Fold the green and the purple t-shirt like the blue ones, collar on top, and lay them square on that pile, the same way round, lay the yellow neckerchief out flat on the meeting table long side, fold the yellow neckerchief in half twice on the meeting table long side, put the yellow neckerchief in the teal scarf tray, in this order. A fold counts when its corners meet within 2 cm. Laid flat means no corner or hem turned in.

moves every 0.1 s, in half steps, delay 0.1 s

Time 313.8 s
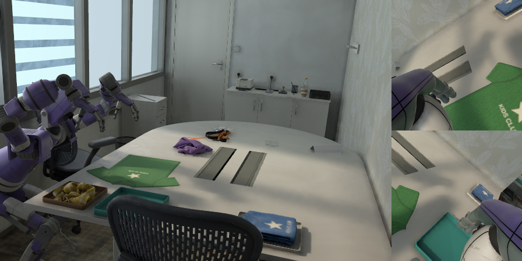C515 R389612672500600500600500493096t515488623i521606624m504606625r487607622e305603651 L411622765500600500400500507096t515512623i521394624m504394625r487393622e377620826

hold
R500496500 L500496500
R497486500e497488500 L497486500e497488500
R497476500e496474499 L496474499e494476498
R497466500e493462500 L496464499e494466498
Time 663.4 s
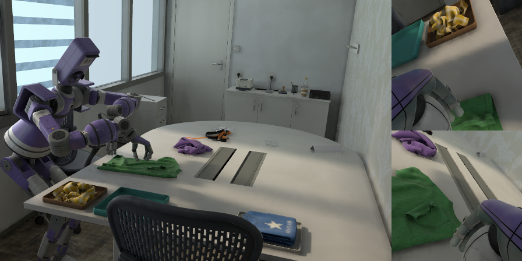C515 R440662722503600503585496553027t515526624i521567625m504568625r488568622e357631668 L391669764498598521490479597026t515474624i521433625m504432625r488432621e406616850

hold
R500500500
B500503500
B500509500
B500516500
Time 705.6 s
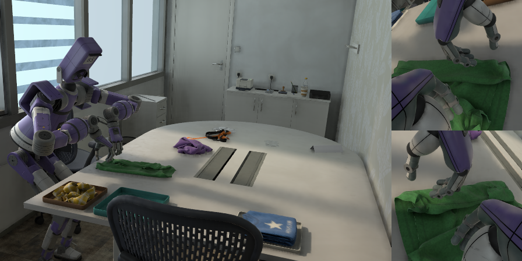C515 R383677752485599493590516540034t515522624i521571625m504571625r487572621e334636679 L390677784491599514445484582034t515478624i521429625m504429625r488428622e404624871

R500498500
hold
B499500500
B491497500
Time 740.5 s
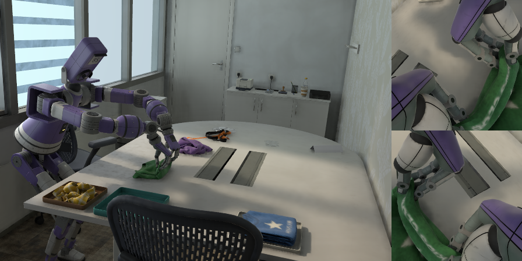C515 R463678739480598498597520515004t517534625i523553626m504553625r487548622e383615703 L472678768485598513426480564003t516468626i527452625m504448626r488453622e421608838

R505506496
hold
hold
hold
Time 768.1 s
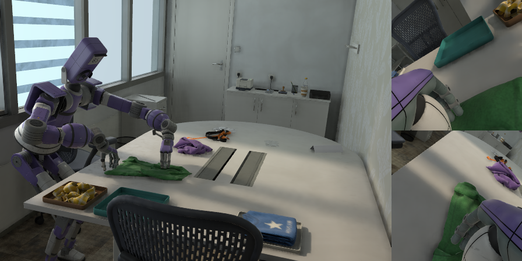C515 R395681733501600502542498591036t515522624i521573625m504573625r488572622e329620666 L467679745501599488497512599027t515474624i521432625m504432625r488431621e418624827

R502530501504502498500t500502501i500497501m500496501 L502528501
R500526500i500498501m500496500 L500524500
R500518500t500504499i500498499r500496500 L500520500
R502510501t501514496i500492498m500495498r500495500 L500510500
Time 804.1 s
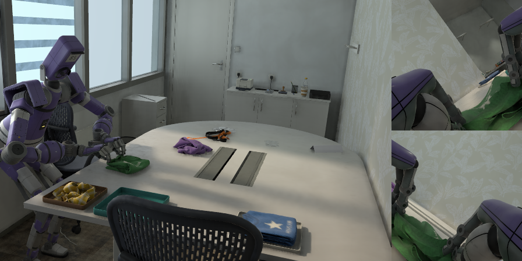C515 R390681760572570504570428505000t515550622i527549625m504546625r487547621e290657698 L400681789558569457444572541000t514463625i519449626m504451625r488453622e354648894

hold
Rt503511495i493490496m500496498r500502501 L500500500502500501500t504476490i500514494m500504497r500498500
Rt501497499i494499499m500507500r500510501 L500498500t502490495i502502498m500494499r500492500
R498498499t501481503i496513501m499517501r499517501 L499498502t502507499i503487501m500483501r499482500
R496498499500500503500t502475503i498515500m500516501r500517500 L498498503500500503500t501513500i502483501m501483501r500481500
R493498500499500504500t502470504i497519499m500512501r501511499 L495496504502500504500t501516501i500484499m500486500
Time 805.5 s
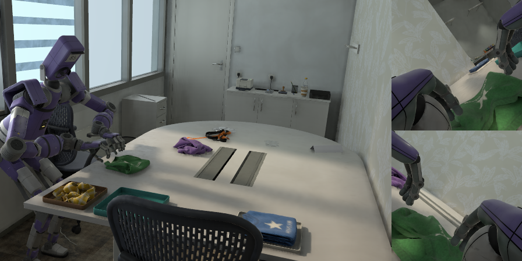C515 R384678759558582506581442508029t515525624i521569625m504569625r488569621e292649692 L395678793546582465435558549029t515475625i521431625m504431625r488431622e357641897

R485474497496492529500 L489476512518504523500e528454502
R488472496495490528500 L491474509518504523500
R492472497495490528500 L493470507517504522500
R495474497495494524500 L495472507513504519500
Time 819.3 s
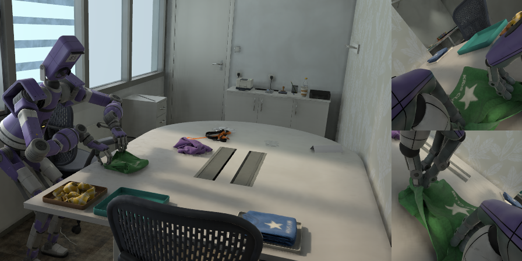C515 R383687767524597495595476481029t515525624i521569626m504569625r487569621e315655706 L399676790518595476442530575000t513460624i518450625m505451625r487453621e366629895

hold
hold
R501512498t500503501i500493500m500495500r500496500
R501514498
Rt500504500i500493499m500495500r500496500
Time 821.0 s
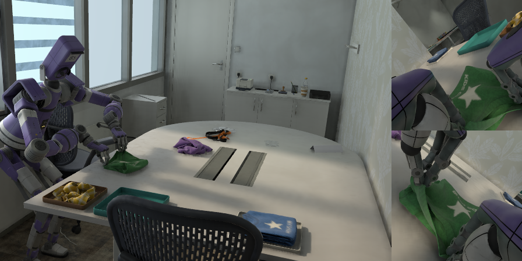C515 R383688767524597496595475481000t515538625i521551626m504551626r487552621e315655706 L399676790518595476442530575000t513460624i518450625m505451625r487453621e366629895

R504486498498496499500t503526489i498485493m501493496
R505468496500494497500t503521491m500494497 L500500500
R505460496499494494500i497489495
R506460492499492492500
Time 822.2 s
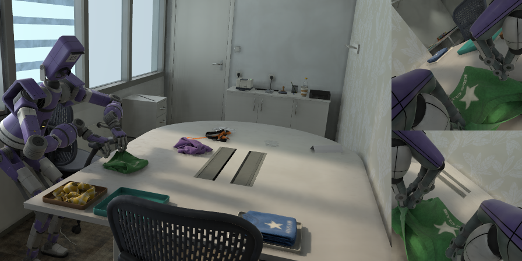C515 R385676765530595497595469491000t513549622i521549625m504551626r487551621e315649700 L399676790518595476442530575000t513460624i518450625m505451625r487453621e366629895

Rt505513495i499491496
Rt505510496i500493497m501494497
Rt505508497i500494497m501495497
Rt504507497
Rt504508496
Rt504511495i498492497m502494497
Rt505513494i498491496m502493497
R498500499501498498500t504510495i499493497m501495497r500502500 L500498500498500499500
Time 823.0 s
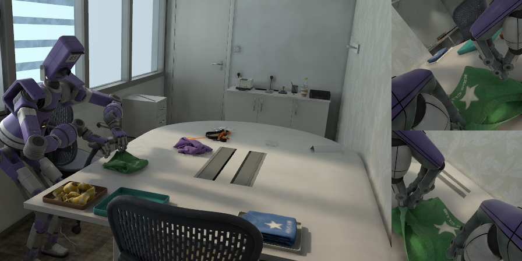C515 R385676765530595497595469491000t513550621i522548624m503551625r487551621e315649700 L399676790518595476442530575000t513460624i518450625m505451625r487453621e366629895

R497500500501496496500t503496500i500505500m500504499r500509501 L501492498497500498500
R494502498500494493500t503479503i501517502m500515500r500517501 L505486496495500497500
R492502497500492490500t502473503i500521501m500514500r501513500 L508480496495498494500
R491500496500490490500m500513500r501510499 L507476497495498494500
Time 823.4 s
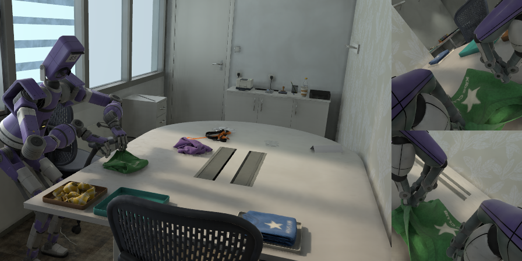C515 R385676765533594498594467494000t512547621i522552624m504557625r487560622e313649699 L400674789520594474442533575000t513460624i518450625m505451625r487453621e366629895

R490498497501490488500i499509500m500507500r500506499 L507474497493500495500
R490500497501490488500r500504500 L507474497492500494500e499490504
R491502499501490488500 L505474496492498494500
R491500499500490490500 L505478496493498495500
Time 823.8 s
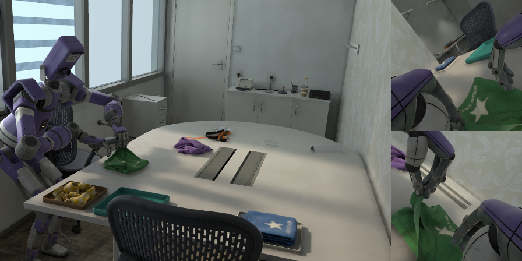C515 R383676764541591501591459501032t515523624i521570626m504570625r488571621e307648695 L401669789524592469443539572000t513460624i518450625m505451625r487453621e366628896

R491500499499492492500 L507484497495498497500
L506490499497500498500
R498500499
hold
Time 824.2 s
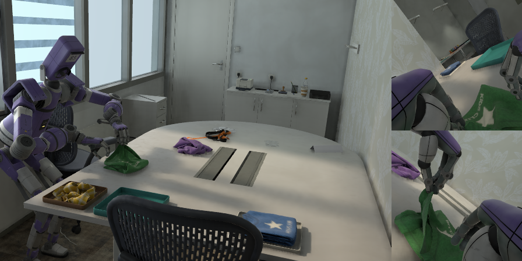C515 R381676764547588503588453506033t515523624i521571626m504571625r488571622e303647693 L402665788527590466443543570000t513460624i518450625m505451625r487453621e366627896

hold
R502504504501502496500t500499501i500501500m500501500r500501500
R501510508500504493500
R498516513500508490500t500499500m500501500
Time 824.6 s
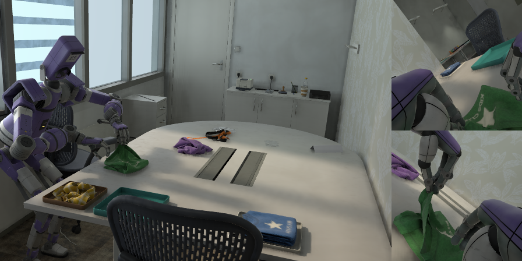C515 R382676765548588502587452505034t515522624i521571626m504571625r488572622e303648694 L403665788527590466444544570000t513460624i518450625m505451625r487453621e366627897

R497518515500510486500
R497520515500510486500
R498520513500510486500
R501522513500510490500e500524524
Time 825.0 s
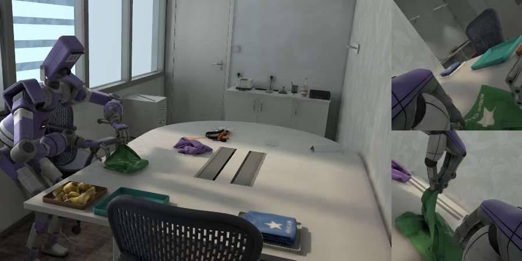C515 R381680768557582499582443499035t515522624i521572626m504572625r488572622e301655699 L403665788527590466444544570000t513460624i518450625m505451625r487453621e366627897

R505522513500506493500
R510520510499504494500 L500500500
R511516505500504497500
R512510504
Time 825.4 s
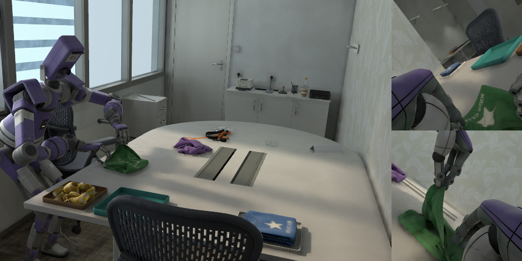C515 R383685770561579496579439495035t515522624i521572626m504572625r488572622e301660704 L403665788527590466444544570000t513460624i518450625m505451625r487453621e365627897

R514504500
R510502500
hold
hold
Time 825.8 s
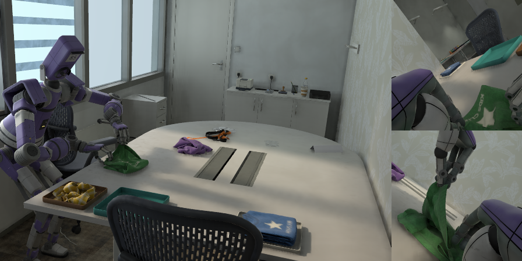C515 R385685770561579495579439494035t515522624i521572626m504572625r488572622e303660705 L403665788527590466444544570000t513460624i518450625m505451625r487453621e365627897

R503500500t500501501i500496500m500497500r500497500
R504498501t500504501i500494500m500495500r500495500
R504498501t500504500i500494500m500495500r500495500
Rt500506500i500494500m500495500r500495500
Rt500506500i500494500m500495500r500495500
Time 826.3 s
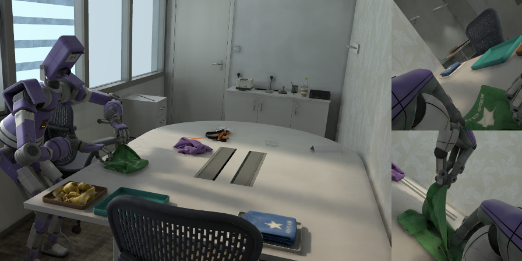C515 R386685770561579495579439494026t515525625i521566626m504567625r488568622e303660706 L403665788527590466444544570000t513460624i518450625m505451625r487453621e365627897

Rt500505500i500493500m500495500r500495500
Rt500506500i500493500m500495500r500495500
Rt500505500i500493500m500494500r500495500
Rt500505500i500493500m500494500r500495500
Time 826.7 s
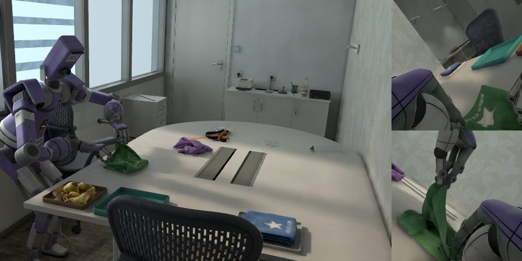C515 R386685770561579495579439494013t515532625i521558626m504561626r488561622e303660705 L403665788527590466444544570000t513460624i518450625m505451625r487453621e366627897

Rt500506500i500493499m500494500r500495500
Rt500506500i500492498m500494500r500495500
Rt500506499m500494499r500495500
Rt500509499m500494499r500495500
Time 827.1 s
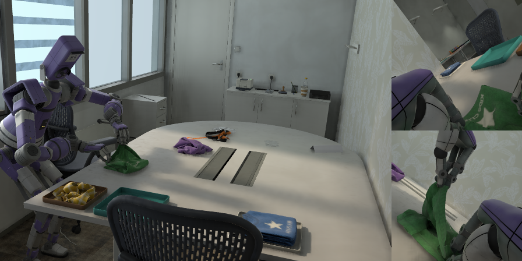C515 R386685770561579495579439494001t515537625i521552626m504554626r488555622e303660706 L403665788527590466444544570000t513460624i518450625m505451625r487453621e366627897

R500494500t501508498m500498499r500493500
R501482498t502517494i499490496m501496498
R503470495500500503500t503525490i498485494m501494497
R504460491501500506500t503528488i497483493m501493496
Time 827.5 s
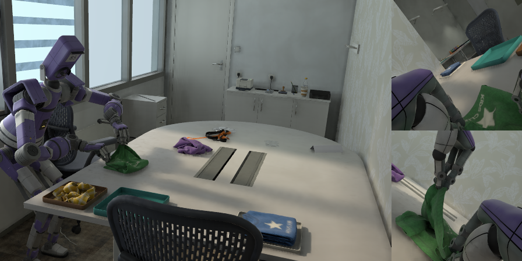C515 R386683770561579495579439494000t515538626i522551626m504551626r488548622e303660705 L403665788527590466444544570000t513460624i518450625m505451625r487453621e365627897

R505454489500500507500e522476483
R509454487500500510500
R513454485500498510500
R513456485500498510500i494486494
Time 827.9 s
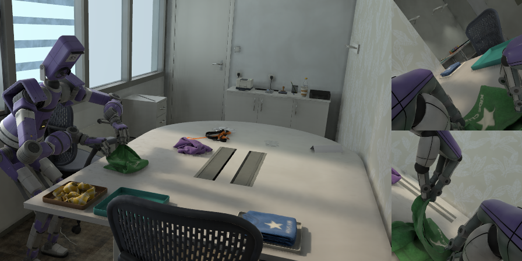C515 R387674768557582496582443494000t515539625i525549625m505551625r488546622e307656702 L403665788527590466444544570000t513460624i518450625m505451625r487453621e365627897

R513458485500498510500
R513468489501498508500
R509480494501500506500
hold
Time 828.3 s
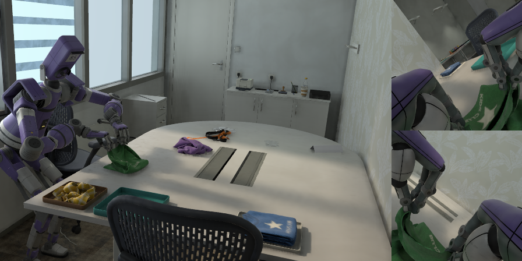C515 R390666765551586497586449495000t514539625i523550625m504551625r488546622e311650700 L403665788527590466444544570000t513460624i518450625m505451625r487453621e365627897

R501498498
hold
hold
hold
R508490496 L506490499500498497500
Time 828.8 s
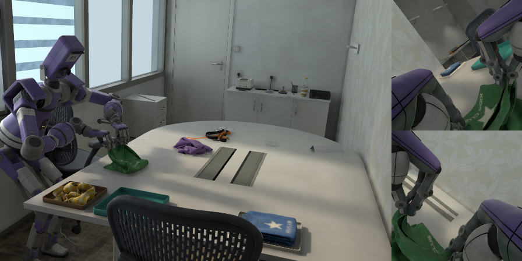C515 R390665764550587497587450495000t514539625i523550625m504551625r488546622e312650699 L403665788527590466444544570000t513460624i518450625m505451625r487453621e365627897

R516478492500498500500e511480491 L511478498498496496500
R521466488e516472487 L519468494497496498500
R525462486500496500500 L525464493497494498500
R530460485 L529460491495494497500
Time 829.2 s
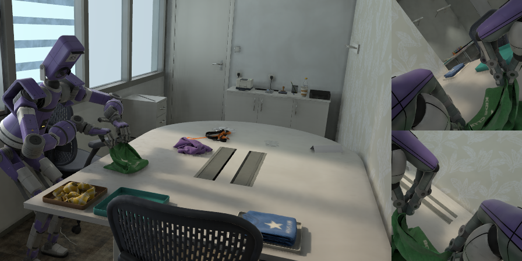C515 R393662763550587498587450496000t514539625i523550625m504551625r488546622e314646698 L404661788529589465443545569000t513460624i518450625m505451625r487453621e366626896

R533462484500498500500 L530460489495494497500
R535466485500498500500 L531466490498496496500
R536468484500498500500 L535468488500496497500
R537470482500498503500 L538470485500498500500
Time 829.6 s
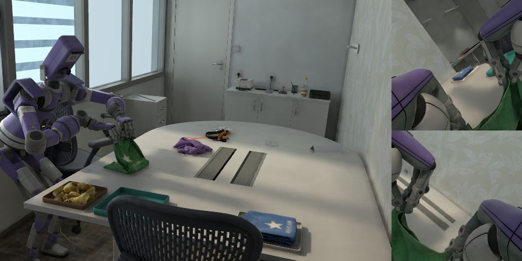C515 R400652759550587499587450498000t514539625i523550625m504551625r488546622e318641696 L412652785533587464441549565000t513460624i518450625m505451625r487453621e369624893

R541468480 L542468483
R544472480500500503500e523470499 L545472481502500501500e526474474
R545476481499500504500 L547478482503500502500
R547482479499500504500 L547482482503500502500
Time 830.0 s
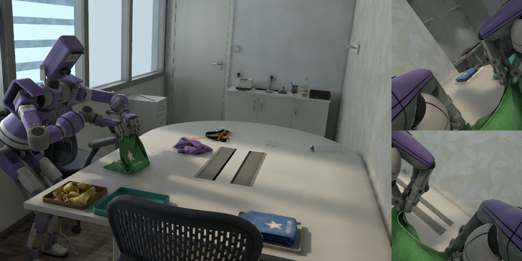C515 R409646755548588499588452498000t514539625i523550625m504551625r488546622e322635696 L421646781533588465440548564000t513460624i518450625m505451625r487453621e374620888

R545486478500500503500 L546486484503500502500
R547488479499500504500 L547488479504500505500
R548490480501500506500 L546490476
R542494483500500503500 L538496481503500502500
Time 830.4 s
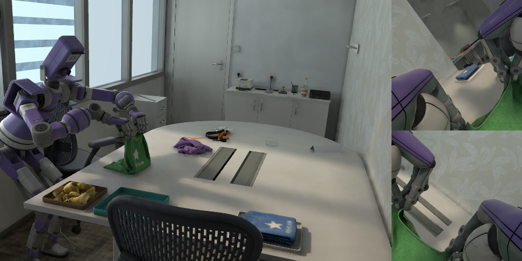C515 R419643750544590499590456498000t514539625i523550625m504551625r488546622e327631697 L431642777530590467439544566000t513460624i518450625m505451625r487453621e379616881

R529498486500500503500 L526498487
R516498492 L515496493
L506500499
hold
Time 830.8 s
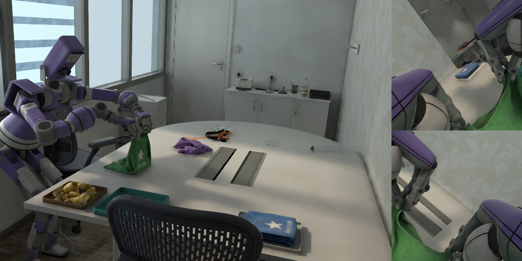C515 R426642747542591500591458498000t514539625i523550625m504551625r488546622e330630699 L437642774528591469439542567000t513460624i518450625m505451625r487453621e381614875

hold
hold
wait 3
R489504505500500497500 L490504503
R479508509e487504491 L480508508498500499500
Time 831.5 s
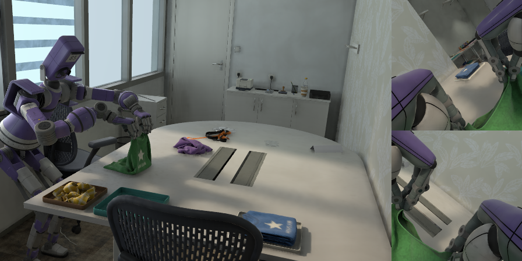C515 R426642747542591499591458498000t514539625i523550625m504551625r488546622e330630699 L437642774529590469439543567000t513460624i518450625m505451625r487453621e381615876

R469512512499500494500 L471510514495500497500
R465514515500500493500 L464514516495500494500
R462520515500500493500 L461520517495500494500e481518531
R463520511500500493500 L462520515493500495500
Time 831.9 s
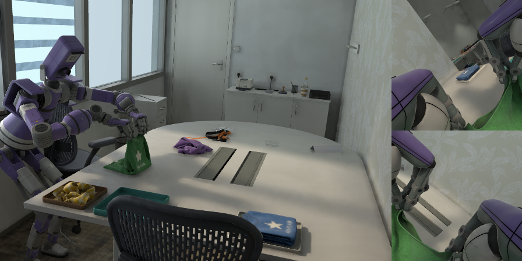C515 R419645751547588499588453498000t514539625i523550625m504551625r488546622e326632697 L430645777532588466440547565000t513460624i518450625m505451625r487453621e379618881

R463522511500500493500 L464522516493500495500
R464522513499500492500 L467524516495500494500
R465524515499500492500 L467526516495500494500
R465528515501500491500 L466528513493500495500
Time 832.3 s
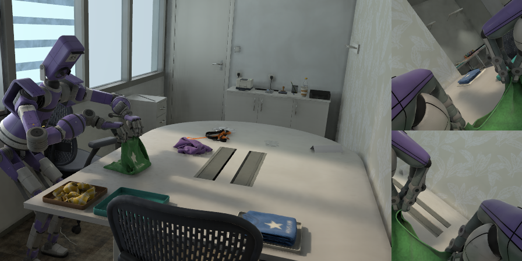C515 R411649753552585499585448499000t514539625i523550625m504551625r488546622e320637696 L423649780536585462442552563000t513460624i518450625m505451625r487453621e374623887

R466532513501500491500e472524498 L466530513493500495500
R468532511499500492500 L469530512495500494500
R470532511499500492500 L472532512495500494500
R471534514500500493500 L472534512493500495500
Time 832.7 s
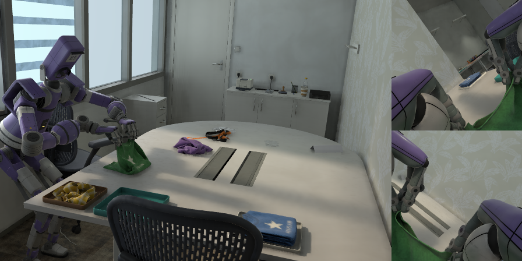C515 R404656756558582499582442498000t514539625i523550625m504551625r488546622e314643695 L416656783539582458444557560000t513460624i518450625m505451625r487453621e368630892

R472534512500500493500 L474534513493500495500
R472534512500500493500 L474536513495500494500
R473534510500500493500 L473536510496500495500
R473536510500500493500e474520506 L474536509495500497500e472524512
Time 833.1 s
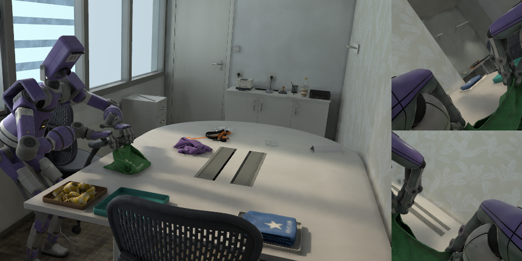C515 R398663759562578499578438498000t514539625i523550625m504551625r488546622e307649697 L410663786542578454447562558000t513460624i518450625m505451625r487453621e361637895

R475538512499500494500 L474538509495500497500e471524509
R480538511499500494500 L477538508495500497500
R481538509500500493500 L480538508496500495500
R480540508 L480540508496500495500
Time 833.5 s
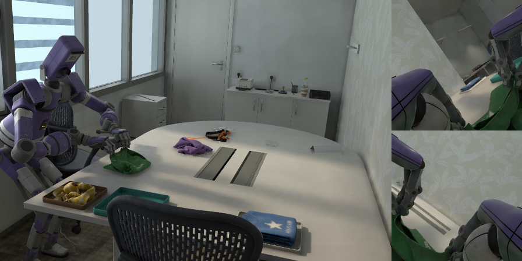C515 R393671761566575498575434499000t514539625i523550625m504551625r488546622e302654698 L405671788544575452449566555000t513460624i518450625m505451625r487453621e355643898

R480540508501500496500 L481540509495500497500
R483540507499500494500 L483540510495500497500
R487532505 L487534508
R489524505500500497500e492506504 L489526505498500499500
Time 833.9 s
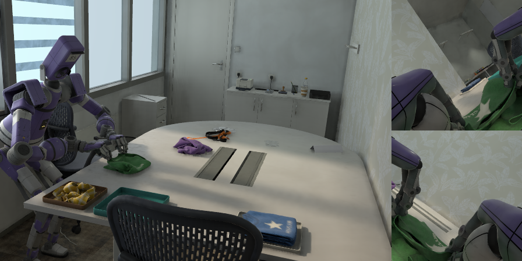C515 R389679763569573498573431499000t514539625i523550625m504551625r488546622e296658701 L401680790546573449451569553000t513460624i518450625m505451625r487453621e347650899

R495512504 L494514501
hold
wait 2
R500500500
R501492498502500501500 L503490500
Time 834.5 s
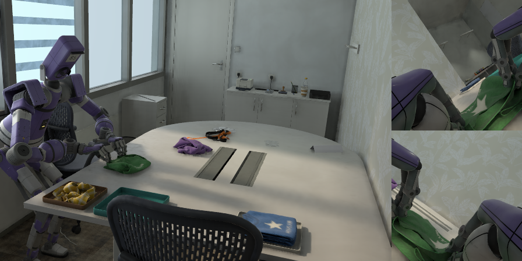C515 R388682763569572498572431499000t514539625i523550625m504551625r488546622e295659701 L400682790547572449451569553000t513460624i518450625m505451625r487453621e344652898

R505480496500500503500 L504476498502500501500
R511464495500500507500 L510464497505500503500
R515452493500500510500 L515452493507500507500e550454501
R520446492499500512500 L521444491509500509500e557446496
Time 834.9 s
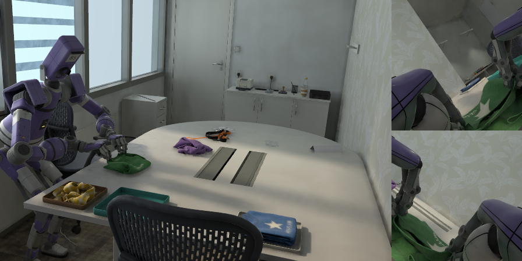C515 R390677762567574499574433499000t514539625i523550625m504551625r488546622e297657700 L401677790546574450450568554000t513460624i518450625m505451625r487453621e347649899

R524442490500500514500 L524440487510500510500
R525444488500498517500 L524442487512502511500
R528444488500498517500e549456483 L528444488514502512500
R532446486500498517500 L532446486514502512500
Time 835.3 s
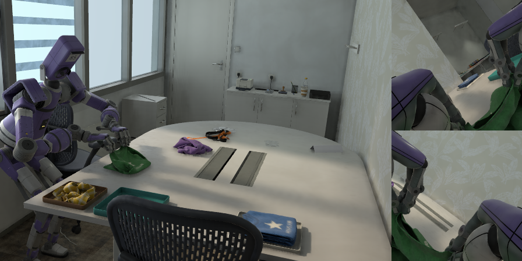C515 R393667761561579499579439499000t514539625i523550625m504551625r488546622e305651697 L405667787541579455446561558000t513460624i518450625m505451625r487453621e359637897

R536450487500498517500 L533450484514502512500
R540454484500498517500 L537454482514502512500
R543458484501498520500 L541458480514502515500
R545462481501500520500 L544460480514502515500
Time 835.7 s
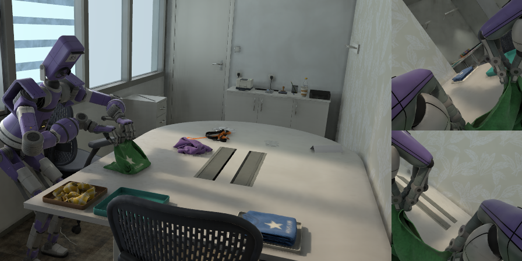C515 R402655757548587500587452500000t514539625i523550625m504551625r488546622e315642695 L413655784532588464442548566000t513460624i518450625m505451625r487453621e369626892

R547464479501498520500 L545466478515502513500
R544470480499498519500 L542470478514502512500e533456460
R536476484500498514500 L534478483510500510500
R523486492501500508500 L523486489505500506500
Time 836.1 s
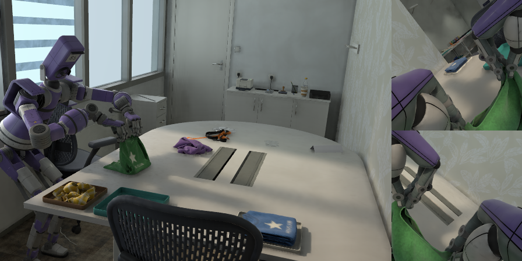C515 R411647753534594500594466501000t514540625i523550625m504551625r488546622e325633696 L423647780522594474439534571000t513460624i518450625m505451625r487453621e378616883

R510494497500500503500
L503498500
hold
hold
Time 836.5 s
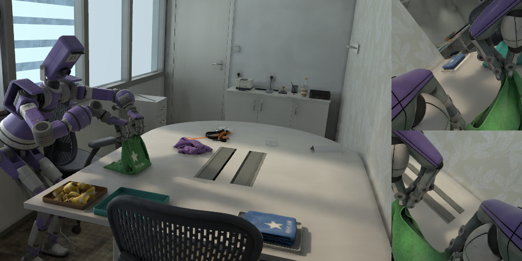C515 R414646752531595501595469502000t514540625i523550626m504551625r488546622e327631697 L425646778520595476438531572000t513460624i518450625m505451625r487453621e380614880

hold
B503500500
B513500500
B528499501
L507504497502500501500 B542499502
